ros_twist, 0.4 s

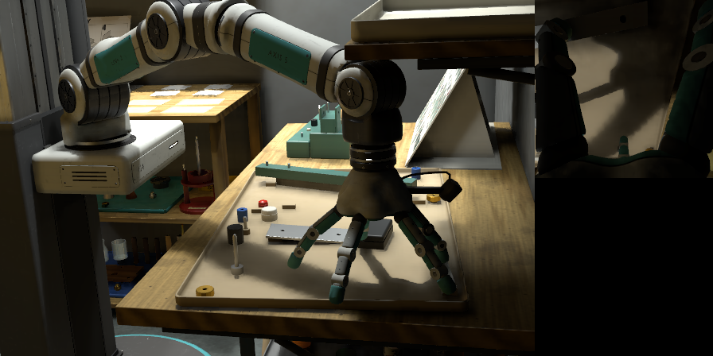R 665 -425 19, 2 -3 -100, -82 -57 0, 158, tips 0 -102 140, 113 -37 129, 68 93 130, -67 93 131, -114 -37 128. Base. Camera 762 -1355 438, -24 93 -29, 97 23 -6

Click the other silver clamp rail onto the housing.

twist: {linear: {x: -0.012, y: -0.004, z: -0.005}, angular: {x: 0.01, y: 0.04, z: 0.00}}
gripper: {position: 0.158}
thumb: {thumb_x: 0.000, thumb_y: -0.006, thumb_z: -0.003}
index: {index_x: 0.000, index_y: 0.000, index_z: 0.000}
middle: {middle_x: 0.000, middle_y: 0.000, middle_z: 0.000}
ring: {ring_x: 0.000, ring_y: 0.000, ring_z: 0.000}
little: {little_x: 0.003, little_y: 0.003, little_z: 0.001}
cmd_vel: {linear: {x: 0.000, y: 0.000}, angular: {z: 0.000}}
